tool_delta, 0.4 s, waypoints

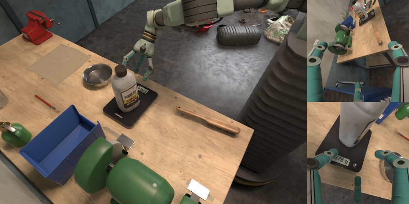R -108 603 616, -42 74 -52, -78 0 63, 90, tips 0 -58 147, 44 26 147, -43 25 147. L 490 434 225, -89 43 13, 25 21 95, 142, tips 0 82 147, 71 -41 147, -71 -41 147. Camera 707, -3 80 60, 100 4 0

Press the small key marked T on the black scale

R500501500500500500468t500515500i484491500m516491500 L500500500500500500500
